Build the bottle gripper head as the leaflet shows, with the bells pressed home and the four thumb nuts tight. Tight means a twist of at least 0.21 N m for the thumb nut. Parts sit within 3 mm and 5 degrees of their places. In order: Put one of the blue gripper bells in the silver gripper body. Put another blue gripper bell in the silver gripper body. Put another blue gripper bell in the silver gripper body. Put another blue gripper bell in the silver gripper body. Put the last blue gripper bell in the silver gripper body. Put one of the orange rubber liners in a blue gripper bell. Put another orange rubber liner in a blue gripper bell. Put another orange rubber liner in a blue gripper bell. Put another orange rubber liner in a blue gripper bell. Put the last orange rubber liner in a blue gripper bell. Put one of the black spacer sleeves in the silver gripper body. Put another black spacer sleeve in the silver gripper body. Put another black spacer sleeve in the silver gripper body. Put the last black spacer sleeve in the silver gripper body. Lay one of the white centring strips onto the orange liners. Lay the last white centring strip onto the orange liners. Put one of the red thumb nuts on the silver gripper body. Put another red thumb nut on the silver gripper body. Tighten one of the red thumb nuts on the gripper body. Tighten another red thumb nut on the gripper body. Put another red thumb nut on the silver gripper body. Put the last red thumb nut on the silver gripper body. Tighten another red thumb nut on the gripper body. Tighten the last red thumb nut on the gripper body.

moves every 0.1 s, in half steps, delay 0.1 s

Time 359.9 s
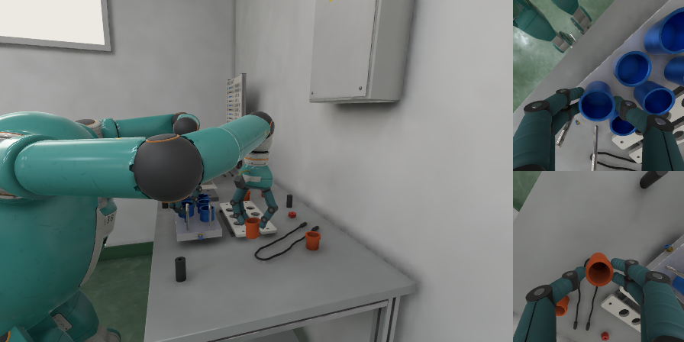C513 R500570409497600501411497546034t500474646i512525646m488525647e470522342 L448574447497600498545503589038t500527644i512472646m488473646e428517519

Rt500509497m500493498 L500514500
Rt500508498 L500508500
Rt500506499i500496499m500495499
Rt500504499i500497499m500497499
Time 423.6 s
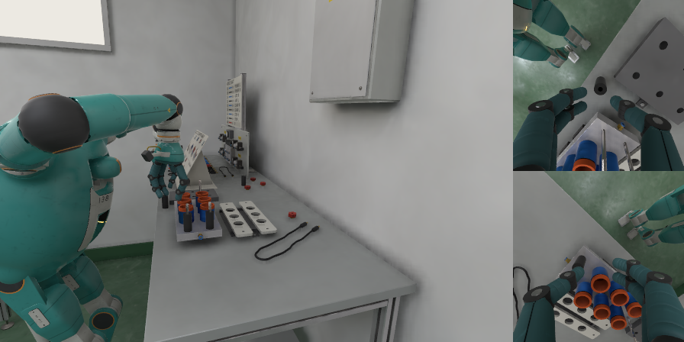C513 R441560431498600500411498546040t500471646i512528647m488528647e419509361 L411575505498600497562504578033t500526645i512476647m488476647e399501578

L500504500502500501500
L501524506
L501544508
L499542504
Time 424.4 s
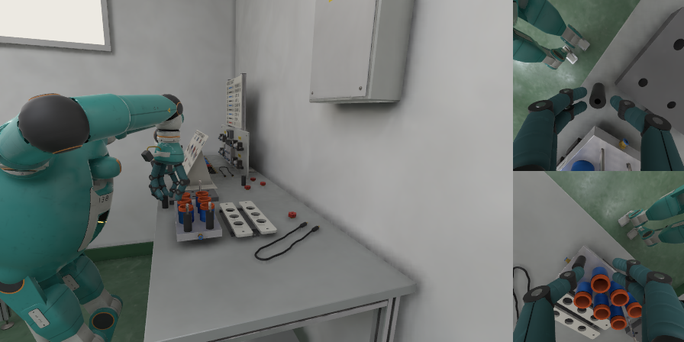C513 R441560431498600500411498546040t500471646i512528647m488528647e419509361 L411586506497600498562504578032t500525645i512476647m488476647e401506578

L500504500500502500500t500497499i500503499m500503499
L500500500t500498500i500503500m500502500
Lt500499500i500502500m500501500
L500500500500498500500t500493499i500506499m500506499
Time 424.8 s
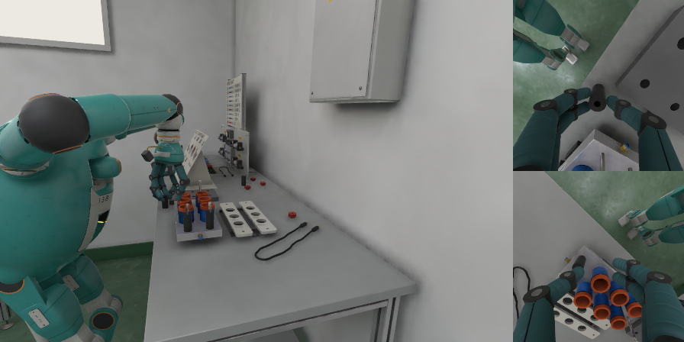C513 R441560431498600500411498546040t500471646i512528647m488528647e419509361 L411587506497600498563504578021t500520645i512482647m488481646e401507578

Lt500488496i500509497m500510497
Lt500489496i500509497
Li500510497
L501494498t500492497i500509497m500505498
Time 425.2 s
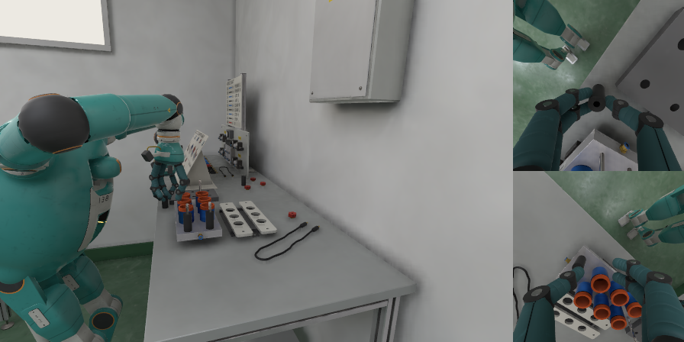C513 R441560431498600500411498546040t500471646i512528647m488528647e419509361 L411587506497600498562504578015t500516645i512484647m488485646e401507578

L505466497
L514436493i500508497
L525416485m500505499
L536406475
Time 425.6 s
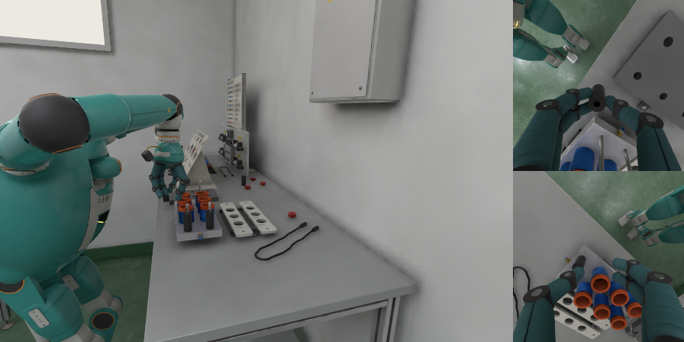C513 R441560431498600500411498546040t500471646i512528647m488528647e419509361 L414577505497600498562504578015t500517645i512484647m488485646e400503577

L543406470
L545408470t500491497i500509497m500506498e504454464
L547418468501500498500e507460459
L548432467t500492497i500508497m500505498
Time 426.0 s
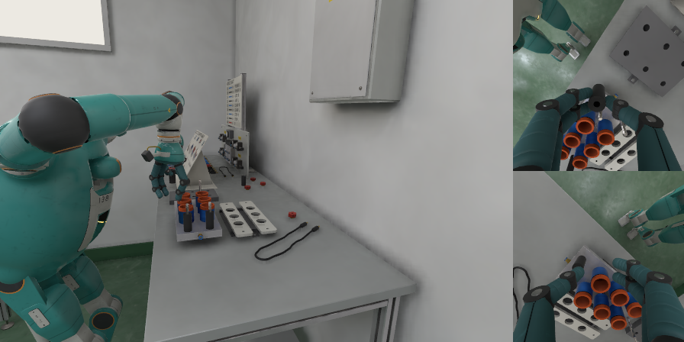C513 R441560431498600500411498546040t500471646i512528647m488528647e419509361 L423556498497600498562504578015t500517645i512484647m488485646e401494571

L547470468
L540504473
L524512486
L508504496
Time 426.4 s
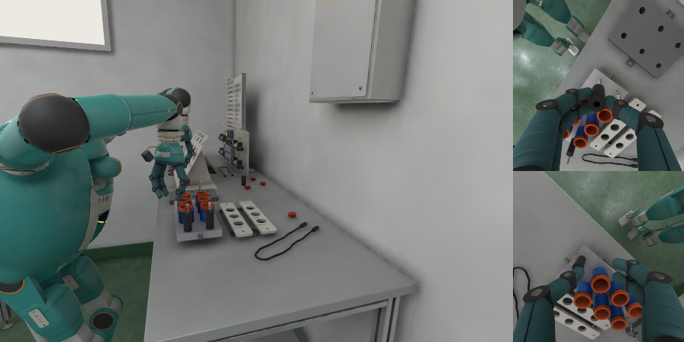C513 R441560431498600500411498546040t500471646i512528647m488528647e419509361 L432551492497600498562504578015t500517645i512484647m488486646e405491563

hold
hold
L501508498
L501516498
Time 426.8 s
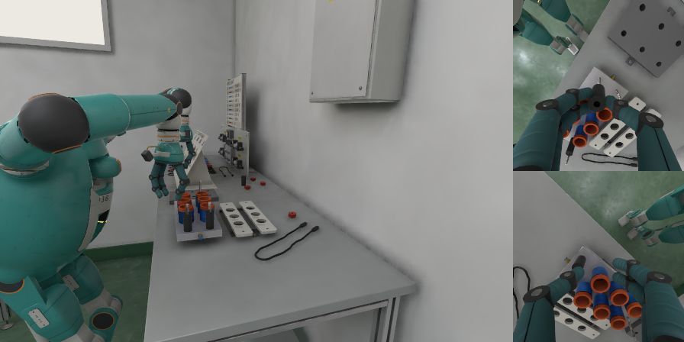C513 R441560431498600500411498546040t500471646i512528647m488528647e419509361 L433552492497600498562503578015t500517645i512484647m488486646e405492562

L501522498
L500522500
hold
L500504500
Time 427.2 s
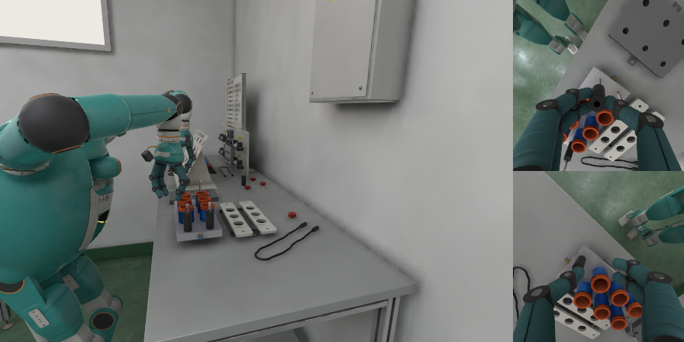C513 R441560431498600500411498546040t500471646i512528647m488528647e419509361 L433556492497600498562503578015t500517645i512484647m488486646e406494562

hold
hold
L500530500
L500558500
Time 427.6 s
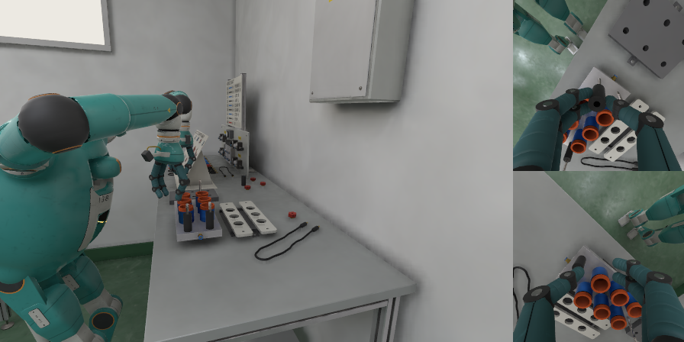C513 R441560431498600500411498546040t500471646i512528647m488528647e419509361 L433559492498600498562503578015t500517645i512484647m488486646e407495562

L499570502
L497566500t500490496i500509497m500506498
L497550500t500489496i500510497m500507498
L498532499t500491497i500508498m500505499
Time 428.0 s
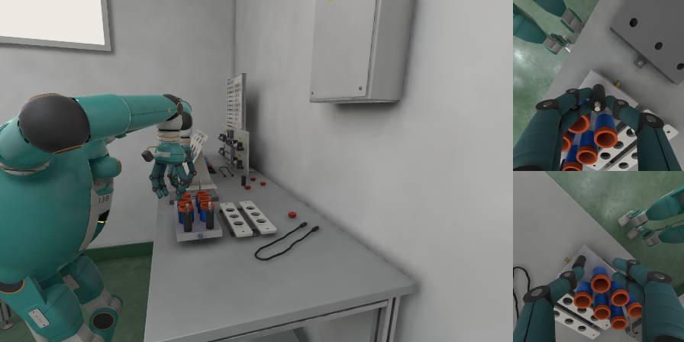C513 R441560431498600500411498546040t500471646i512528647m488528647e419509361 L433572492497600498562503578015t500517645i512484646m488486646e410502562

L498516499t500497499i500502499m500502499
L498506499500502500500t500501500i500499500m500499500
Lt500502500i500497500m500497500
Lt500503500i500496500m500496500
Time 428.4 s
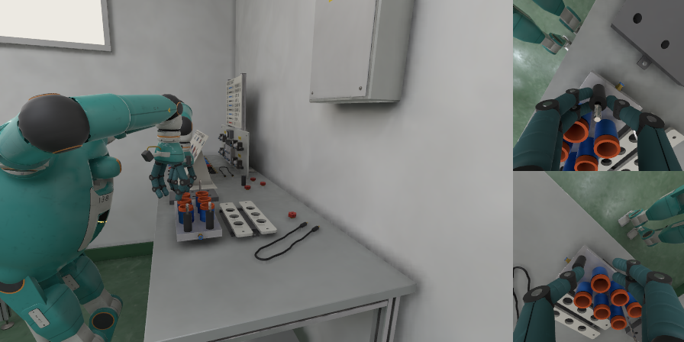C513 R441560431498600500411498546040t500471646i512528647m488528647e419509361 L433575492497600498563503578018t500519646i512483647m488485646e410503562

Lt500503500i500496500m500495500
hold
Li500498500m500497500
L502494501i500498500m500498500
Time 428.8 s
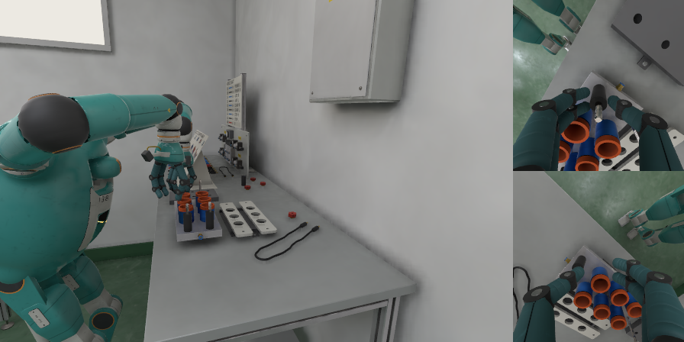C513 R441560431498600500411498546040t500471646i512528647m488528647e419509361 L433574492497600498563503578025t500522646i512479647m488480646e410503562

L500468503t500501500m500498500
L498438506500498500500t500503500i500497500m500496501
L494422521500492500500t500503500i500497500
L490424538500486500500m500497500e463456532
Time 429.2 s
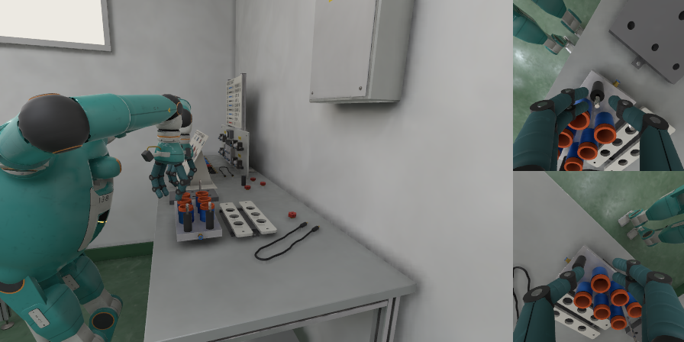C513 R441560431498600500411498546040t500471646i512528647m488528647e419509361 L432565493498600498562503579030t500524646i512477647m488478647e408500563

L482444563499478502500
L477468582499470502500
L475484593500466500500
L474490595500466500500
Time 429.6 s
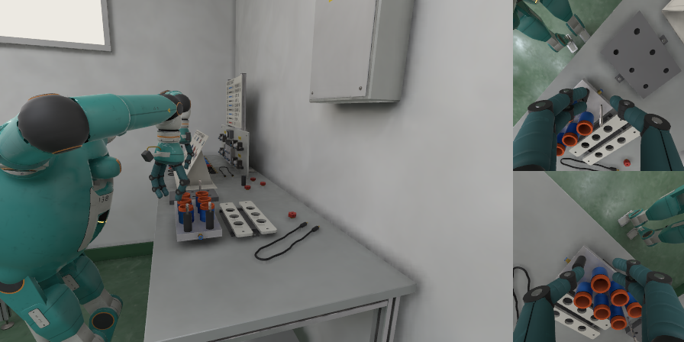C513 R441560431498600501411498546040t500471646i512528647m488528647e419509360 L428555508498600497546504589033t500525646i512475647m488476646e398493574

L471492595502466501500
L473492596502466501500
L473490596502466501500
L474490595500466500500
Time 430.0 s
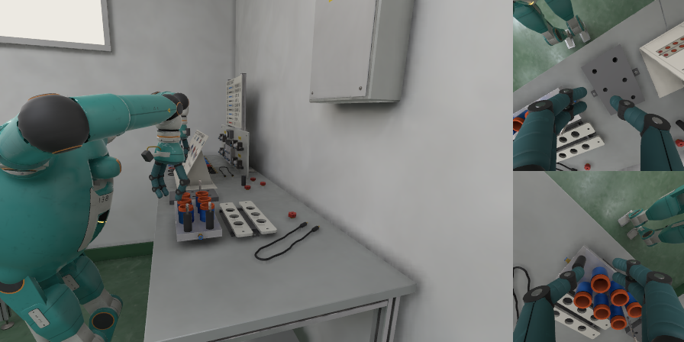C513 R441560431498600501411498546040t500471646i512528647m488528647e419509360 L421552532499600496518504598033t500525646i512475647m488475646e376495593

L474492595500466500500
L475492593502466501500
L477492582502470501500
L482494563500478500500
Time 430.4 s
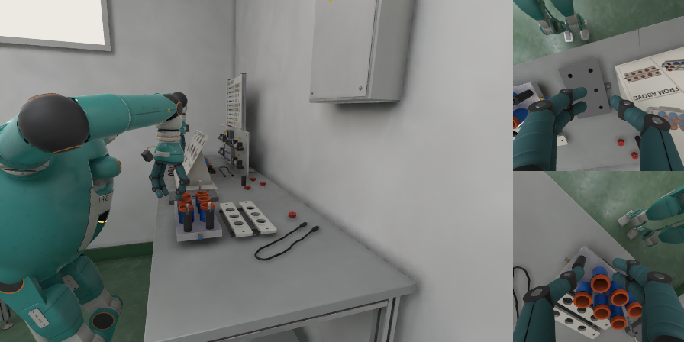C513 R441560431498600501411498546040t500471646i512528647m488528647e419509360 L415551552500600496493504600033t500525646i512475647m488475646e358498602

L491496534502488501500
L498500509
hold
L500500500500500500500
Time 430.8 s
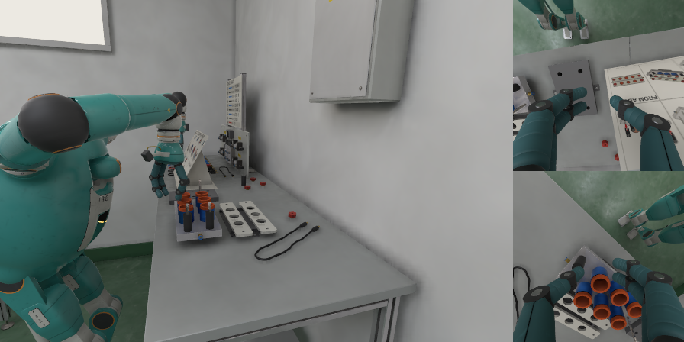C513 R441560431498600500411498546040t500471646i512528647m488528647e419509361 L414550556500600496488504599033t500525646i512475647m488475646e354499603

hold
hold
B500500493
B501500481
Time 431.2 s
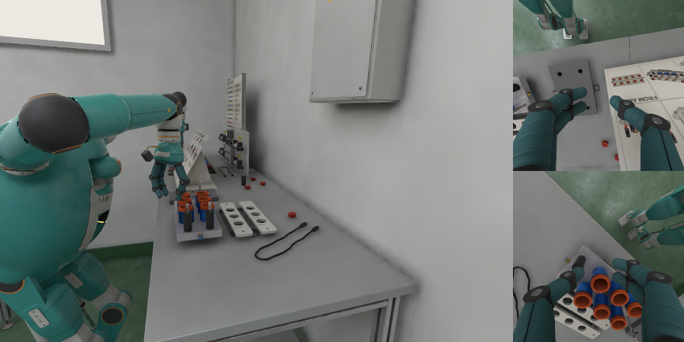C513 R441560431498600500411498546040t500471646i512528647m488528647e419509361 L414550556500600496488504599033t500525646i512475647m488475646e354499603

B502500468
B503501455
B503501445
B503500437
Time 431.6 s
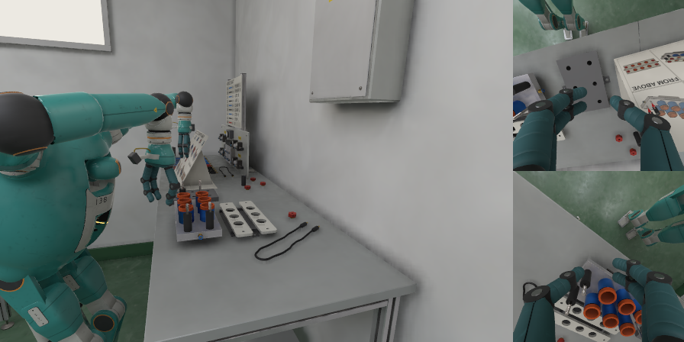C513 R437560420498600501417498556040t500471646i512528647m488528647e410509354 L424550547500600496499504600033t500525646i512475647m488475646e367499601

B504500431
B504501427
B504501427
B504500428
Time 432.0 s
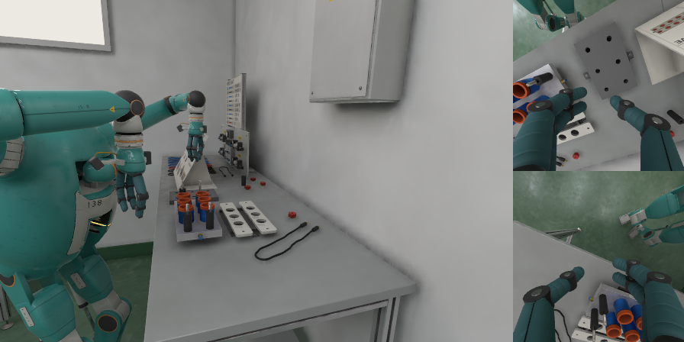C513 R425560398498600501433498574040t500471646i512528647m488528647e379509339 L442550524499600497523504597033t500525646i512475647m488475646e403499589

B504500433
B503501440
B503501450
B502500460
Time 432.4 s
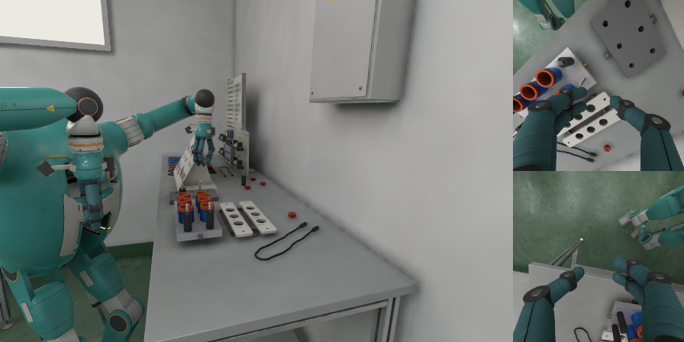C513 R413560384498600502446498584040t500471646i512528647m488528647e361509334 L452550506498600497539503592033t500525646i512475647m488475646e421499578

B501500473
B501500487
hold
hold
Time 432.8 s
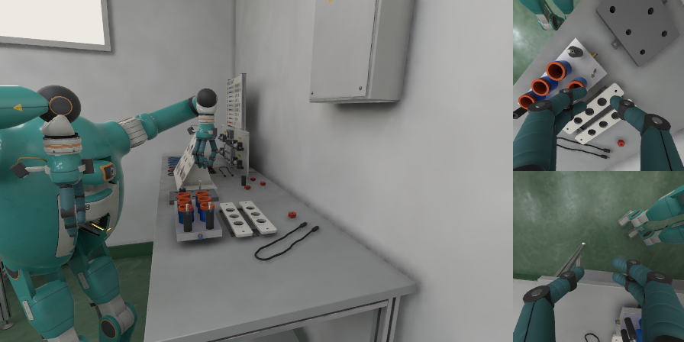C513 R407560379499600502452498588040t500471646i512528647m488528647e349509333 L454550498498600497545503589033t500525646i512475647m488475646e431499570

hold
hold
L502500504
L510508527
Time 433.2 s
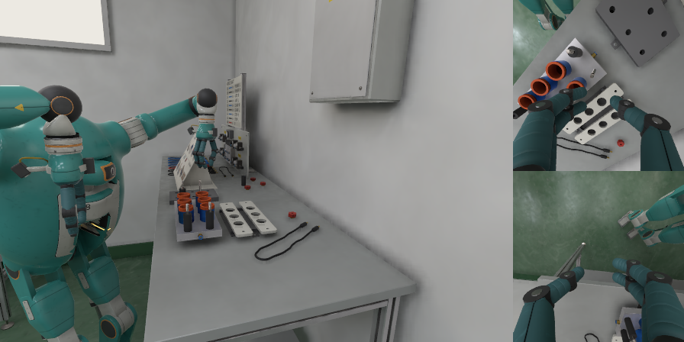C513 R407560379498600502452498588040t500471646i512528647m488528647e350509333 L454550498498600497545504589033t500525646i512475647m488475646e431499570

L519514556
L525520579
L530522589
L532524591
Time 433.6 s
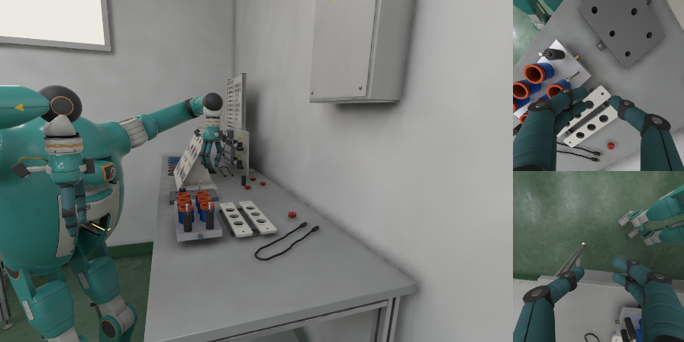C513 R407560379498600502452498588040t500471646i512528647m488528647e350509333 L459554511498600496545504589033t500525646i512475647m488475646e425501577

L532524591
L530522591
L532522591502500500500
L532524591
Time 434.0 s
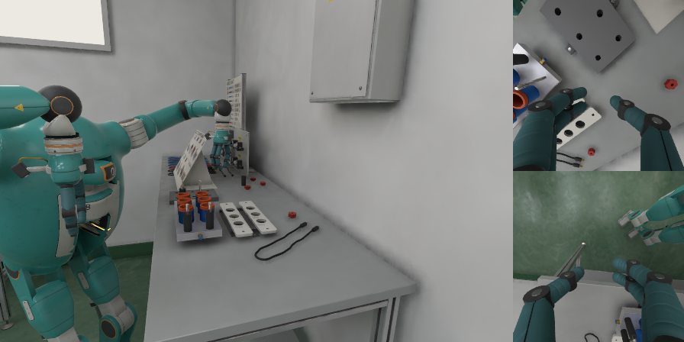C513 R407560379498600502452498588040t500471646i512528647m488528647e350509333 L466559534498600496545504589033t500525646i512475647m488475646e412504586

L530524593e472510516
L530524593
L532524591
L532524593
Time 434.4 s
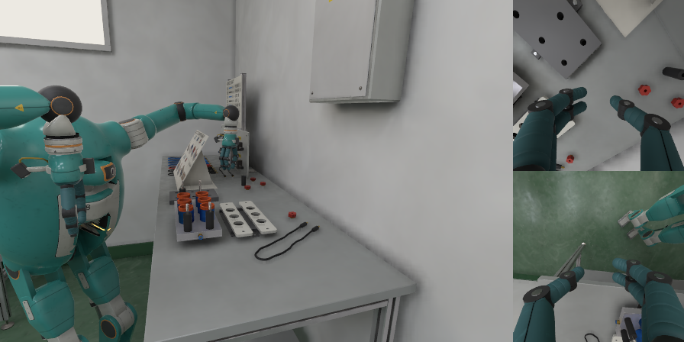C513 R407560379498600502452498588040t500471646i512528647m488528647e350509333 L472564552498600496545504589033t500525646i512475647m488475646e407505588

L532524591
L530524591502502500500
L530524591
L532522591
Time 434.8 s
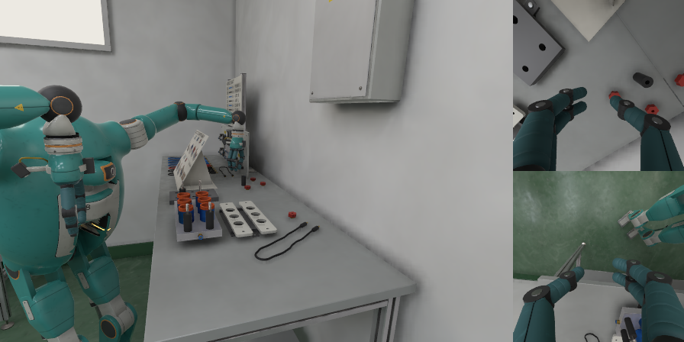C513 R407560379498600502452498588040t500471646i512528647m488528647e350509333 L479569573497600496546504589033t500525646i512475647m488475646e407505588

L530522591
L525520577
L519514558
L511508531
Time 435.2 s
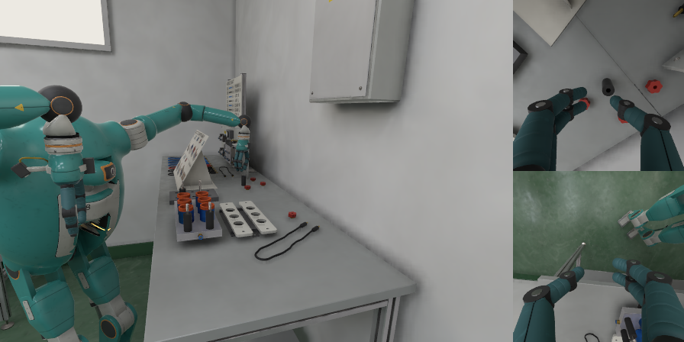C513 R407560379498600502452498588040t500471646i512528647m488528647e350509333 L485574592498600496546504589033t500525646i512475647m488475646e413506586

hold
L500500500
hold
L500504500
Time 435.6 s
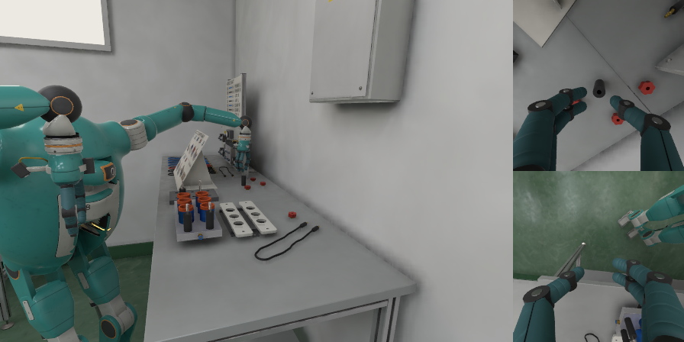C513 R407560379498600502452498588040t500471646i512528647m488528647e350509333 L485575594498600497546504589033t500525646i512475647m488475646e414506585

L504524498
L506546499
L504544498
L502532500
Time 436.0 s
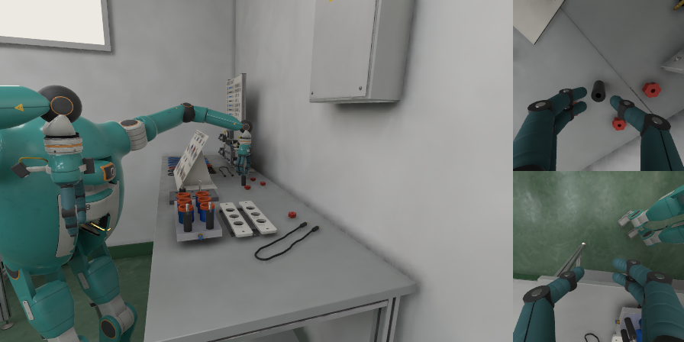C513 R407560379498600502452498588040t500471646i512528647m488528647e350509333 L487582593498600497546504589033t500525646i512475647m488475646e416507584

L500524500
L500522500t500495500i500505500m500504500
L500514500t500488500i500512500m500511500
Lm500511500
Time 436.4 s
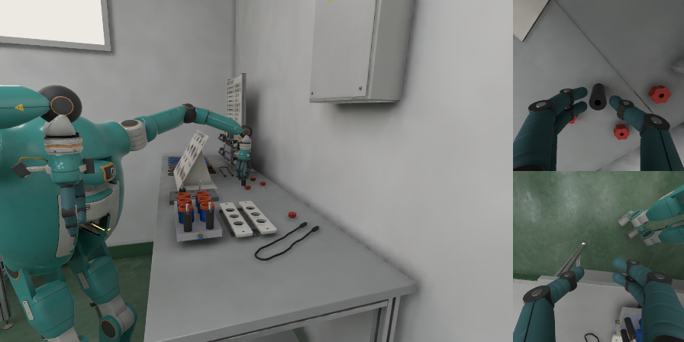C513 R407560379498600502452498588040t500471646i512528647m488528647e350509333 L487586593498600497546504589029t500523646i512478647m488477646e417507584

Lt500496499i500503499m500503500
Lt500494496i500506497m500503498
Lt500489495i500510496m500506497
Lt500488495m500507497
